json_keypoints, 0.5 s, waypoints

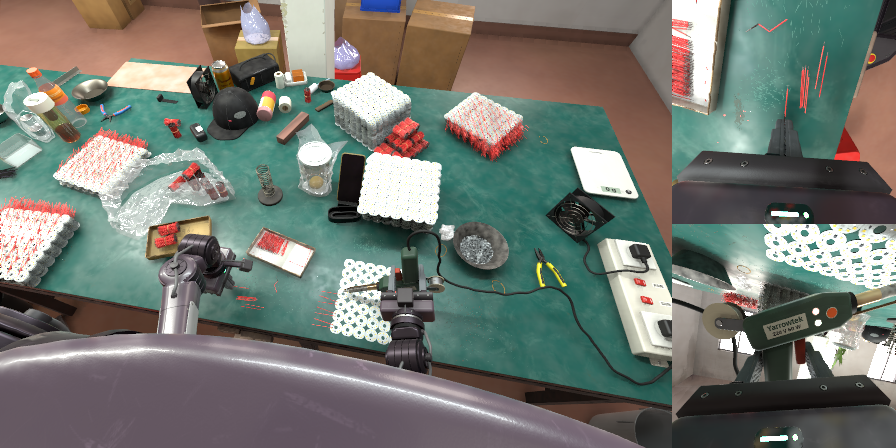R 437 -92 892, 97 4 -23, -11 95 -30, 54. L 352 364 775, 1 0 -100, -100 -3 -1, 0. Base. Head 12 58. Camera 121 15 1566, 52 11 -85, 21 -98 0
{"right": {"points": [320.4, -97.3, 918.8, 441.2, -127.7, 902.9, 433.1, -57.3, 880.5]}, "left": {"points": [350.7, 364.4, 895.2, 341.5, 363.7, 775.1, 362.0, 364.3, 775.3]}, "base": [0.0, 0.0, 0.000], "head": [0.210, 1.011]}

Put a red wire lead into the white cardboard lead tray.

{"right": {"points": [320.1, -97.1, 919.3, 440.4, -122.9, 902.1, 433.4, -61.6, 882.5]}, "left": {"points": [352.2, 381.1, 882.1, 335.3, 380.3, 762.0, 370.7, 381.3, 762.2]}, "head": [0.208, 1.010]}
